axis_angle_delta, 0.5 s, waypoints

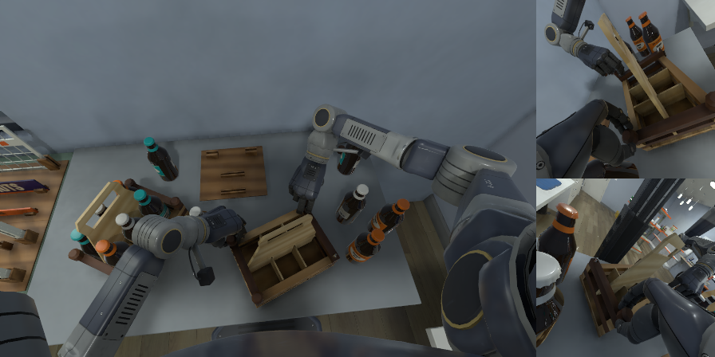R 384 -142 109, -13 7 -99, -86 49 15, 18, tips 15 30 124, 23 60 125, 6 65 125, -10 43 56, -22 42 51. L 307 67 111, 0 0 -100, -53 85 0, 19, tips 14 -28 125, 24 -62 126, 5 -62 125, -10 -43 56, -22 -42 51. Base. Head -6 60. Camera 99 -6 774, 49 -5 -87, -10 -99 0

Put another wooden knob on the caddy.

right position: 0.1 0.1 -0.1; rotation: -0.69 -0.41 0.60 0.7; gripper: 0.2; thumb: 0.0 1.3 -0.4; index: -0.1 -0.5 -0.2; middle: 0.0 -0.9 -0.4; ring: 0.0 0.0 0.0; little: 0.1 0.0 0.0
left position: 0.0 -0.1 0.1; rotation: -0.72 -0.67 0.18 0.1; gripper: 0.5; thumb: 0.3 -1.8 -0.5; index: -0.2 1.0 -0.3; middle: 0.0 0.5 -0.2; ring: 0.0 0.1 0.0; little: 0.1 0.1 0.1
base: 0.0 0.0 0.0
head: -0.1 0.0
